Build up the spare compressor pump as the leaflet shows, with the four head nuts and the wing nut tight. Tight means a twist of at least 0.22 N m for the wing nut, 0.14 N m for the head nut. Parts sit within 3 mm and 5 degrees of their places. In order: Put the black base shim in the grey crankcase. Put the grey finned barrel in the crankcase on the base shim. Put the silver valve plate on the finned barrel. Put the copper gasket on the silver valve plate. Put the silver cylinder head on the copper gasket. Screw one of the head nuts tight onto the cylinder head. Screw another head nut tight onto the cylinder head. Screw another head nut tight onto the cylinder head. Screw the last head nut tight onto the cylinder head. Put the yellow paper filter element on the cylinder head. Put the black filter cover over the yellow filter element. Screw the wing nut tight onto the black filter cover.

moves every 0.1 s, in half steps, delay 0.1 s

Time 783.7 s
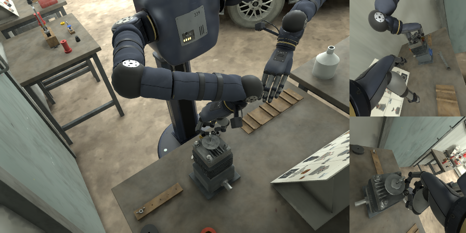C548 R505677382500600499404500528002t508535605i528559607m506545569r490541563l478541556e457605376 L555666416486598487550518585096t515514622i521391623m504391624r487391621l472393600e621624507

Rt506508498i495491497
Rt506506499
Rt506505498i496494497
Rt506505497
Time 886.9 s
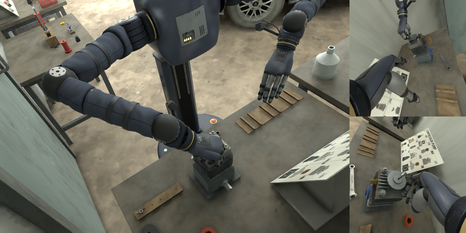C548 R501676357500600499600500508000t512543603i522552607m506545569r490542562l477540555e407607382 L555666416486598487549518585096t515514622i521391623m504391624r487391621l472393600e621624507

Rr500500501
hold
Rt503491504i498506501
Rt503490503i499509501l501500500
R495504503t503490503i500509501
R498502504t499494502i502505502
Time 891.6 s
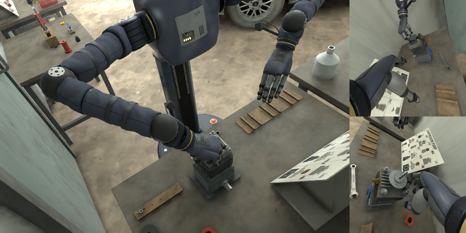C548 R500676357500600500600500508004t511533606i525560608m506545570r490542563l478540556e406607383 L555666416486598487550518585096t515514622i521391623m504391624r487391621l472393600e621624507

Ri503497500
Rt500504499i499495499
Rt505508498i495492497
Rt508512496i494489495
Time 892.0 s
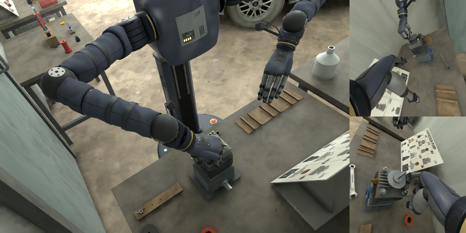C548 R500676357500600500600500508000t508535606i527556608m506545570r490542563l478540556e406607383 L555666416486598487550518585096t515514622i521391623m504391624r487391621l472393600e621624507

R499502503t508508498i496492496
Rt506504499
hold
Rt505502499
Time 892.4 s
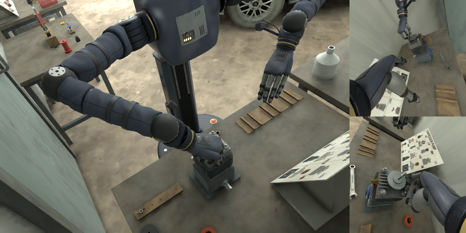C548 R501676357500600499600500508000t513542604i524552607m506545570r490542563l478540556e406607383 L555666416486598487549518585096t515514622i521391623m504391624r487391621l472393600e621624507

hold
Rt505502499i497494496
hold
Rt506502499
Ri499495497
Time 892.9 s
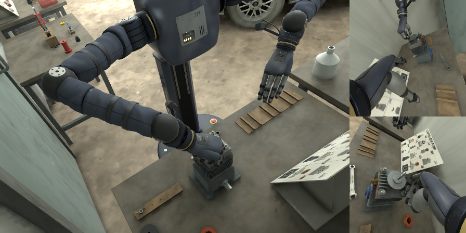C548 R501676357500600499600500508000t513542604i522553607m506545570r490542563l478540556e406607383 L555666416486598487549518585096t515514622i521391623m504391624r487391621l472393600e621624507

Rt500493502i501504501
Rt499492502i502507501
Rt498491503i502508502
Rt498495502i503504501
R500498500t497498500i503501500
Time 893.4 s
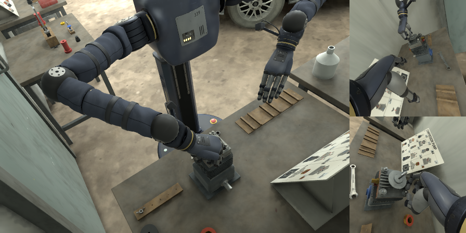C548 R500676357500600500600500508002t512535606i524559608m506545570r490542563l478540556e406607383 L555666416486598487550518585096t515514622i521391623m504391624r487391621l472393600e621624507

Rt496500500i504498500
Rt496501500
Rt498502500i500497500
Rt503506499i497493498
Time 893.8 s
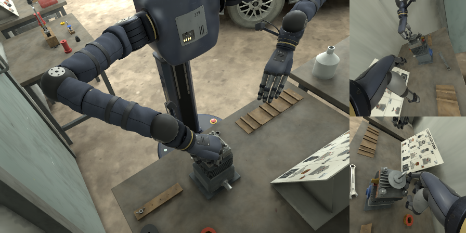C548 R500676357500600500600500508003t508533606i528559609m506545570r490542563l478540556e406607383 L555666416486598487550518585096t515514622i521391623m504391624r487391621l472393600e621624507

Rt507511497i494489496
Rt508511496i494489495
Rt506505498i496493496
hold
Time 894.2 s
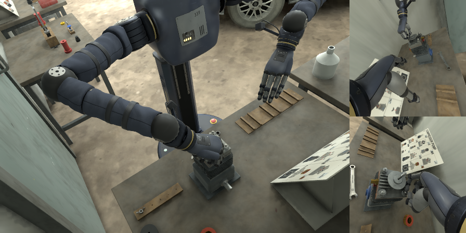C548 R501676357500600500600500508000t512542604i524552608m506545570r490542563l478540556e406607383 L555666416486598487549518585096t515514622i521391623m504391624r487391621l472393600e621624507

Ri499495497
Rt505501500
Ri498495496
Rt505501499
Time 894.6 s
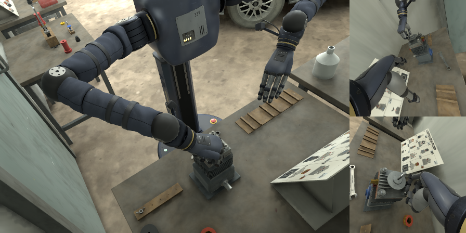C548 R501675357500600500600500508000t513543604i524552608m506545570r490542563l478540556e406607383 L555666416486598487549518585096t515514622i521391623m504391624r487391621l472393600e621624507

hold
hold
hold
Rt499491503i501506501
Rt497490503i502508501
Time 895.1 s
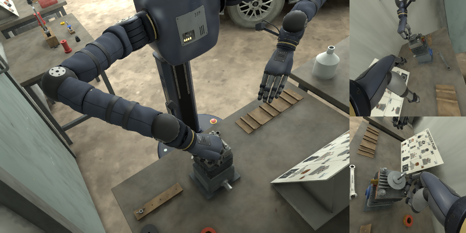C548 R501676357500600500600500508000t513543603i523552607m506545570r490542563l478540556e406607383 L555666416486598487549518585096t515514622i521391623m504391624r487391621l472393600e621624507

hold
Rt497496501i503503501
Rt497499501i503500501
Rt496500500i503498500
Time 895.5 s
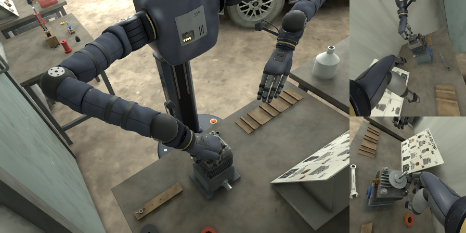C548 R500676357500600500600500508004t509533606i526560608m506545570r490542563l478540556e406607383 L555666416486598487550518585096t515514622i521391623m504391624r487391621l472393600e621624507

Rt498501500
Rt502505499i498495498
Rt506509498i495491497
Rt508511496i494489495
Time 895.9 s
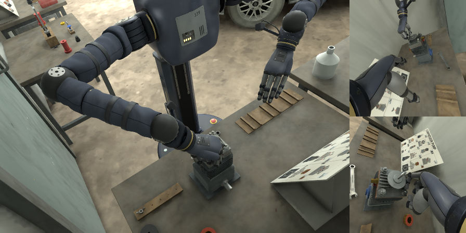C548 R501676357500600500600500508000t508536606i527556607m506545570r490542563l478540556e406607383 L555666416486598487550518585096t515514622i521391623m504391624r487391621l472393600e621624507

Rt507506498i496492497
hold
hold
hold
Rt505502499
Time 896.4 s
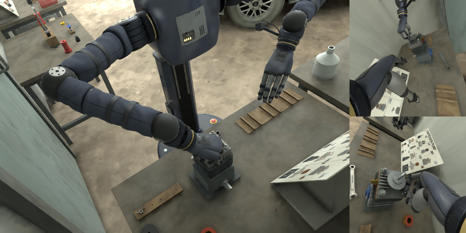C548 R501675357500600499600500508000t513543604i524552607m506545570r490542563l478540556e406607383 L555666416486598487549518585096t515514622i521391623m504391624r487391621l472393600e621624507

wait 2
Rt505502499i497495496
hold
Rt503502499i498495497
Rt500496501i500501499
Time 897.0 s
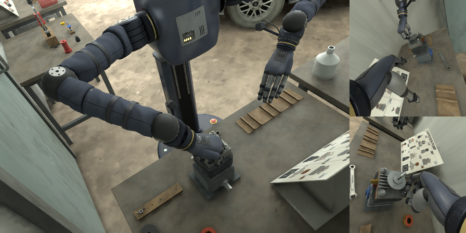C548 R501675357500600500600500508000t513543604i522553607m506545570r490542563l478540556e406607383 L555666416486598487549518585096t515514622i521391623m504391624r487391621l472393600e621624507

Rt498491502i502507501
Rt498490503i502508502
Rt501492502i501507502
Rt504496501i497504501
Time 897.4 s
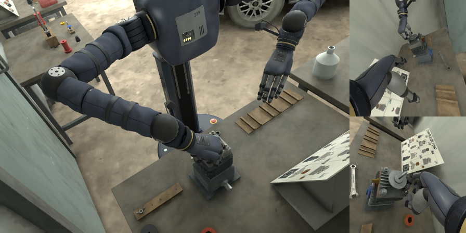C548 R500676357500600500600500508003t511534606i524559608m506545570r490542563l478540556e406607383 L555666416486598487550518585096t515514622i521391623m504391624r487391621l472393600e621624507

Rt506498500i495502500
Rt501500500i499500500
Rt499500500i501500500m500500501r500500501l500500501
Rt501499500i498502499m500499504r500499503l500500502
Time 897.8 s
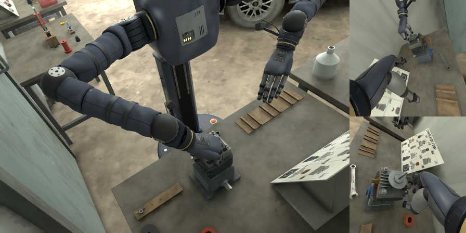C548 R500676357500600500600500508006t515532606i521562609m506545570r490542563l478540556e406607383 L555666416486598487550518585096t515514622i521391623m504391624r487391621l472393600e621624507

Rt503498500m500499504r500498503
R500498500t503497500i497502499m500499503l500500502
R500492500i498501499
R498484501i499501500
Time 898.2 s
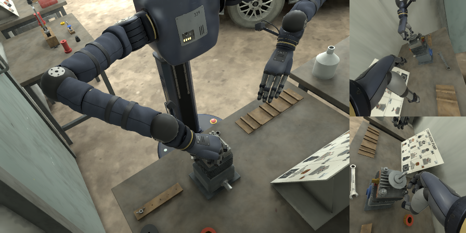C548 R500676357500600500600500508009t518530606i519564608m506543574r490540566l478540558e406607383 L555666416486598487550518585096t515514622i521391623m504391624r487391621l472393600e621624507

R498476501500502500500
R497474502500508500500l501499501
R493482505500518500500
R488492504500528500500
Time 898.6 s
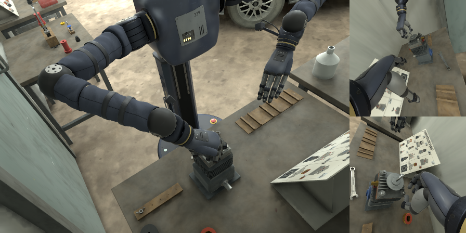C548 R500671358500600499600500503010t518529606i518565608m506543574r490540566l479539559e405606384 L555666416486598487550518585096t515514622i521391623m504391624r487391621l472393600e621624507

R485498503500534500500
R485500503500536500500e476504514
R487500502500536500500
R487498502500536500500e481512511
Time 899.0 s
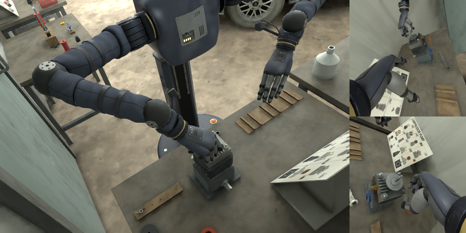C548 R497670358500600500598500478010t518529606i518565608m506543574r490540566l479539560e400605387 L555666416486598487550518585096t515514622i521391623m504391624r487391621l472393600e621624507

R487496502500536500500
R485498503500536500500
R486498505500536500500
R488500508501536502500
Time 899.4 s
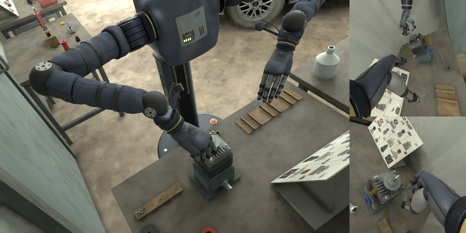C548 R494670359500600499588500453010t518529606i518565608m506543574r490540566l479539560e396607389 L555666416486598487550518585096t515514622i521391623m504391624r487391621l472393600e621624507

R491498511500536500500
R492498513500536500500
R493500515500536500500
R495500513500536500500
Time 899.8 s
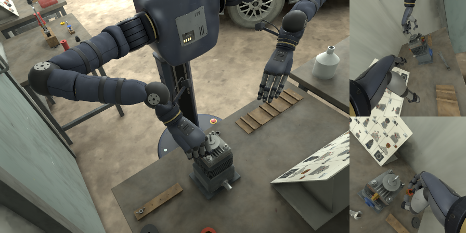C548 R491670361500600500572500431010t518529606i518565608m506543574r490540566l479539560e395607390 L555666416486598487550518585096t515514622i521391623m504391624r487391621l472393600e621624507

R494500512500536500500
R492500513500536500500
R492500513500536500500e519486489
R492500513500536500500
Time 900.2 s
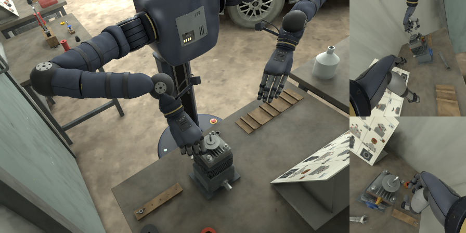C548 R490670364501600499551499414010t518529606i518565608m506543574r490540566l479539560e397607389 L555666416486598487550518585096t515514622i521391623m504391624r487391621l472393600e621624507

R496500515501536502500
R500502514501536502500
R504502512500536500500
R504502512500536500500
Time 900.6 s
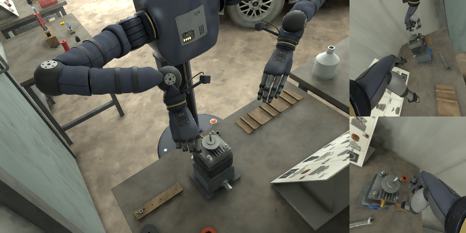C548 R489670367500600500525500403010t518529606i518565608m506543574r490540566l479539560e402604385 L555666416486598487550518585096t515514622i521391623m504391624r487391621l472393600e621624507

R505502514501536502500e548482481
R505502514501536502500
R504502512498536501500
R504502512500534500500
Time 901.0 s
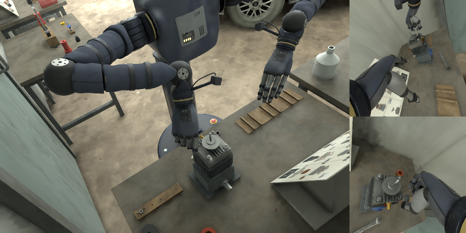C548 R490670370500600500498500400010t518529606i518565608m506543574r490540566l479539560e412601381 L555666416486598487550518585096t515514622i521391623m504391624r487391621l472393600e621624507

R504504512501534502500
R504508512501532502500
R503518508500520500500e532500490
R501526504500508500500
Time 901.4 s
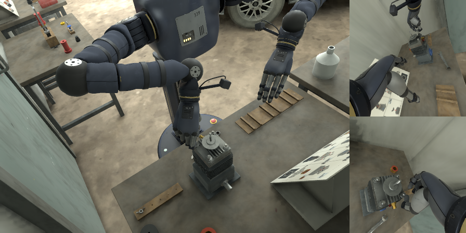C548 R491672372500600500474500403010t518529606i518565608m506543574r490540566l479539560e422600378 L555666416486598487550518585096t515514622i521391623m504391624r487391621l472393600e621624507

R498524501
R500518500
R500508500
hold
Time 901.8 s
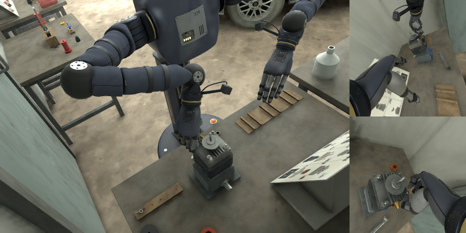C548 R491676373500600500472500404010t518529606i518565608m506543574r490540566l479539560e425602377 L555666416486598487550518585096t515514622i521391623m504391624r487391621l472393600e621623507

hold
hold
hold
R497502499500506500500
R497502499500510500500
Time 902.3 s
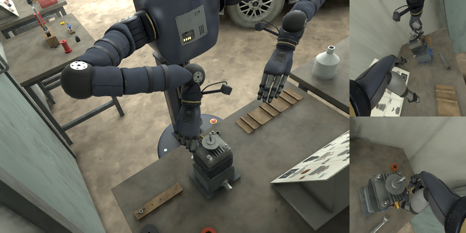C548 R491676372500600500472500404010t518529606i518565608m506543574r490540566l479539560e425602377 L555666416486598487550518585096t515514622i521391623m504391624r487391621l472393600e621623507

R498502501
hold
hold
R500500500
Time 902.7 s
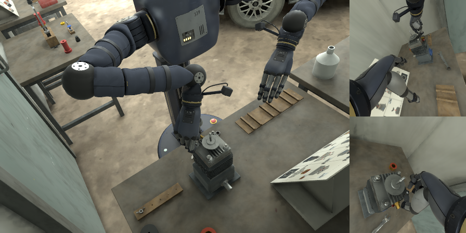C548 R490677373500600500468500405010t518529606i518565608m506543574r490540566l479539560e425602377 L555666416486598487550518585096t515514622i521391623m504391624r487391621l472393600e621623507

Rt500504500i500496500
Ri500495500
Rt500504500i501495500
Rt500503500i501495500
Ri501495500
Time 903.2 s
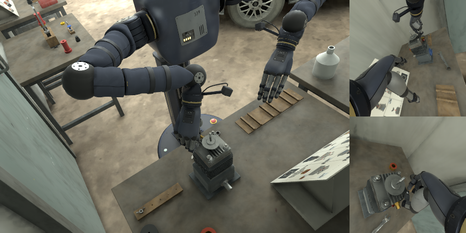C548 R490677372500600500468500405003t518533606i518560608m506543574r490540566l479539560e425602377 L555666416486598487550518585096t515514622i521391623m504391624r487391621l472393600e621623507

Rt499498500i500495500
Rt500499499i500498499
Rt500502498i500497497m500500498r500501498l500500498
Rt501504498i501496497m500500497r500500497
Rt500505498i501495497m500500497r500500497l500500497
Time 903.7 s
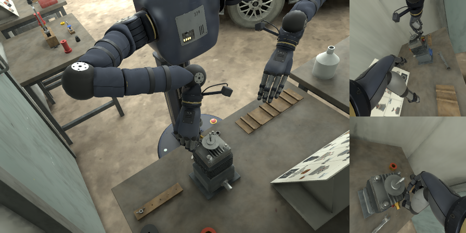C548 R490677372500600500468500405002t518533606i518557608m506543573r490540565l479539558e425602377 L555666416486598487550518585096t515514622i521391623m504391624r487391621l472393600e621623507

Rt500505498i501493497m500500497r500500497
Rt500505498m500500497r500500497l501501498
Rt501506497i502492496m500500497r500500497l501501498
Rt501507497i502491495m500500497l500501498
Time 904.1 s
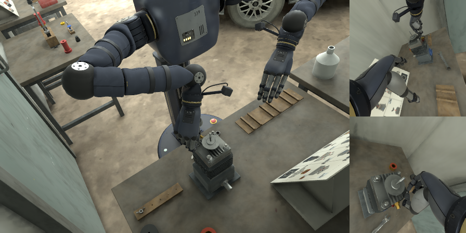C548 R490677372500600500468500405001t518534606i518557608m506543569r490540561l479540556e425602377 L555666416486598487550518585096t515514622i521391623m504391624r487391621l472393600e621623507

Rm500500497r500501498l500500498
Rt500508496i501490494m500500497r500501498l500501498
hold
Rm500501498r499501498l500501498
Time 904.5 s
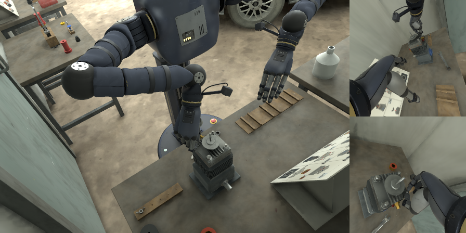C548 R490677372500600500468500405001t518534606i518557608m506543565r490541558l479541553e425602377 L555666416486598487550518585096t515514622i521391623m504391624r487391621l472393600e621623507

hold
hold
Rm500501499r500501499
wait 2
Rt501506497i501496497m500499502r500499501l500500501
Rt500499500i500504500m500499503r500499502l500500502
Rt499498500i501505500r500499503l500499502
Rt496498500i504503500m500500502l501499502
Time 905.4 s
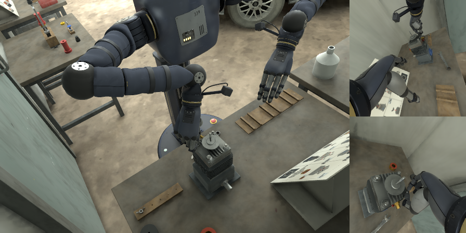C548 R490677373500600500468500405003t518534606i518559608m506544565r490541558l478541553e425602377 L555666416486598487550518585096t515514622i521391623m504391624r487391621l472393600e621623507

Rt492499500i507500500m500500502r500500502
Rt491501500i508497500m500500502r500500502l501500502
Rt494502500i506496500m500500502
Rt499505499i500494499
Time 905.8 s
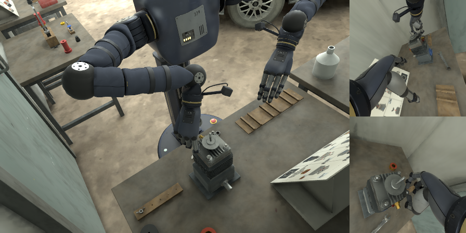C548 R490677372500600500468500405004t509533606i527560608m506544568r490541561l479540555e425602377 L555666416486598487550518585096t515514622i521391623m504391624r487391621l472393600e621623507

Rt505510498i495490497m500500501r500500501
Rt508512496i494488495m500500501
Rt509508497i495491495l500500501
Ri494491494r500500501
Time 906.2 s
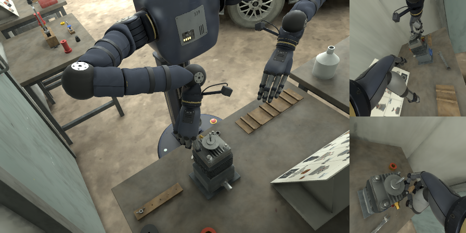C548 R490677372500600500468500405000t509537607i527555609m506544569r490541562l479540556e425602377 L555666416486598487550518585096t515514622i521391623m504391624r487391621l472393600e621623507

Rm500500501
Rt509508495i496491494
hold
hold
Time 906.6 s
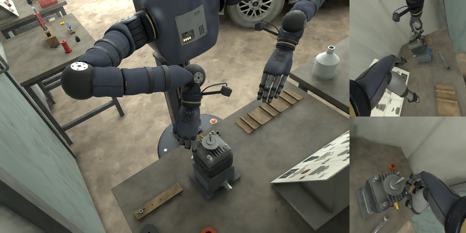C548 R490676372500600500468500405000t511536607i523556609m506544570r490541563l479540556e425602377 L555666416486598487550518585096t515514622i521391623m504391624r487391621l472393600e621623507

Rt509509495
hold
Rt509510494
Rt504498500i498502500
Rt504497499i499505500
Rt504496499i500506500
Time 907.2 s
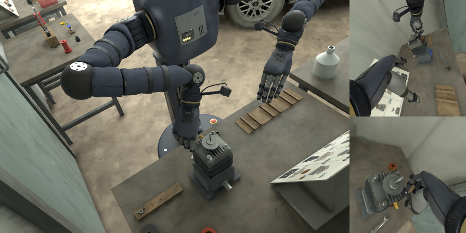C548 R489677372500600500468500405000t512535606i521557608m506544570r490541563l479540556e425602377 L555666416486598487550518585096t515514622i521391623m504391624r487391621l472393600e621623507

Rt500498499i502504500
Rt495499500i504500500
Rt493501501i506497500
Rt494502501i506497500
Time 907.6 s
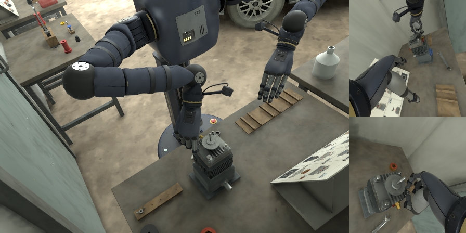C548 R491677372500600500468500405005t512532606i524561608m506544570r490541563l479540556e426602377 L555666416486598487549518585096t515514622i521391623m504391624r487391621l472393600e621623507

Rt498504500i502495499
Rt504508498i497492497
Rt507511496i493489495
Rt508508497i494491496
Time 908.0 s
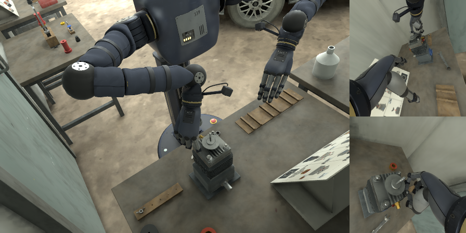C548 R490677373500600500468500405000t509536606i527555607m506544570r490541563l479540556e425602377 L555666416486598487550518585096t515514622i521391623m504391624r487391621l472393600e621623507

hold
Ri497491495
Rt510509495i499491495
hold
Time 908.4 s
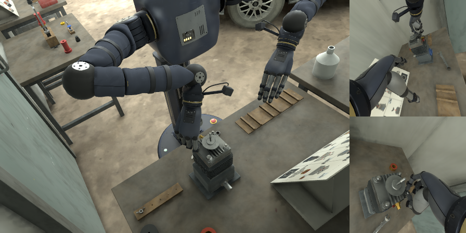C548 R491676372500600500469500405000t508536607i522557609m506544570r490541563l479540556e426602377 L555666416486598487549518585096t515514622i521391623m504391624r487391621l472393600e621623507

hold
Ri497490494
hold
Rt509510494
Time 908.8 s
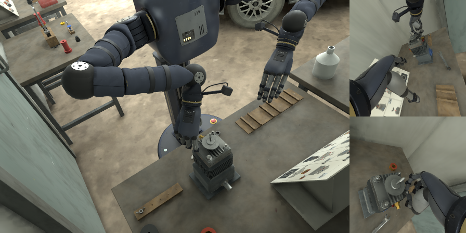C548 R490676372500600500469500405000t510535607i524556609m506544570r490541563l479540556e425602377 L555666416486598487550518585096t515514622i521391623m504391624r487391621l472393600e621623507

Rt503500499i499500499
Rt502499499i500502499
Rt501498499i501504499
hold
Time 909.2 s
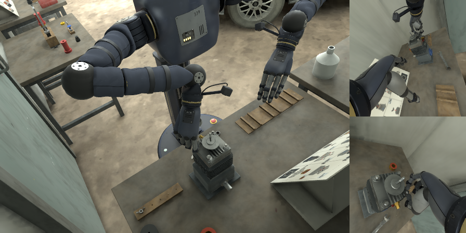C548 R490677373500600500468500405001t511534606i524558608m506544570r490541563l479540556e425602377 L555666416486598487550518585096t515514622i521391623m504391624r487391621l472393600e621623507

R500498500t498499500i503501500
R500498500t496500500i503499500
Rt496501500i504498500
Rt498502500i501497500
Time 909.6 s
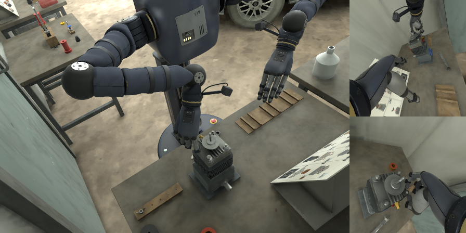C548 R490677373500600500468500405003t509533606i527559608m506544570r490541563l479540556e425602377 L555666416486598487550518585096t515514622i521391623m504391624r487391621l472393600e621623507

Rt502505499i497494499
Rt507510497i494490496
Rt508511496i494489495
Rt508508497i495491495
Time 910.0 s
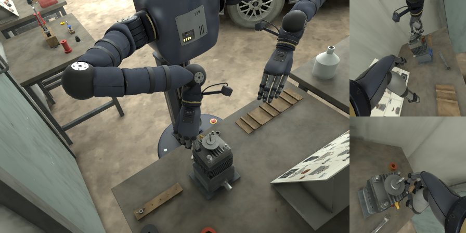C548 R490676372500600500468500405000t509537606i526555608m506544570r490541563l479540556e425602377 L555666416486598487550518585096t515514622i521391623m504391624r487391621l472393600e621623507

hold
hold
Ri496491494
hold
Rt509508495
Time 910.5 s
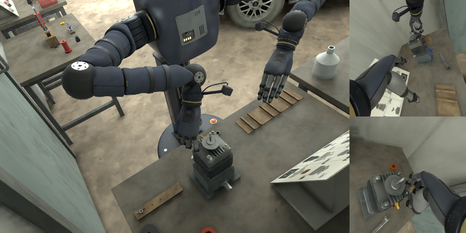C548 R491676372500600500469500405000t509537607i524556609m506544570r490541563l479540556e425602377 L555666416486598487550518585096t515514622i521391623m504391624r487391621l472393600e621623507

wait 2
Ri498491494
Rt502499499i502501499
Rt500498499i503503499
Rt499497500
R500498500t498498500i502502500
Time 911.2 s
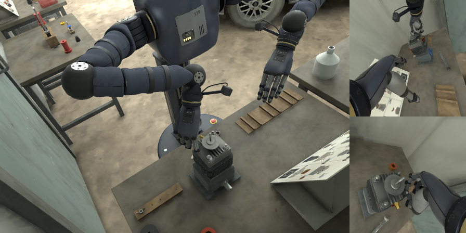C548 R490677373500600500468500405000t510536606i526557608m506544570r490541563l479540556e425602377 L555666416486598487550518585096t515514622i521391623m504391624r487391621l472393600e621623507

Rt498499500
Rt498500500i502499500
Rt499501500i501499500
Rt501503500i498496499
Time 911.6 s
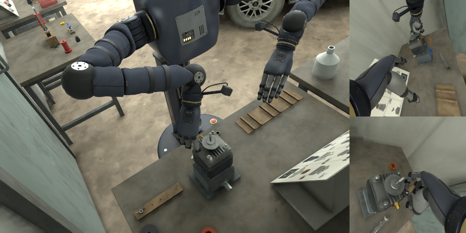C548 R490676373500600500468500405002t508534606i528558608m506544570r490541563l479540556e425602377 L555666416486598487550518585096t515514622i521391623m504391624r487391621l472393600e621623507

Rt505508498i494492497
Rt508511496i493489495
Rt508508497
Ri497491495
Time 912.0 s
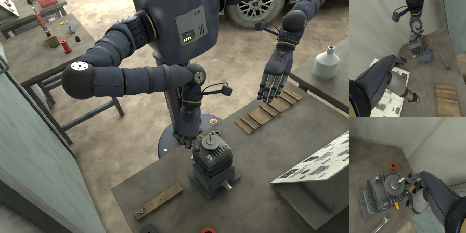C548 R490676372500600500468500405000t508537606i525556609m506544570r490541563l479540556e425602377 L555666416486598487550518585096t515514622i521391623m504391624r487391621l472393600e621623507

Ri498491495
hold
Rt507508496
hold
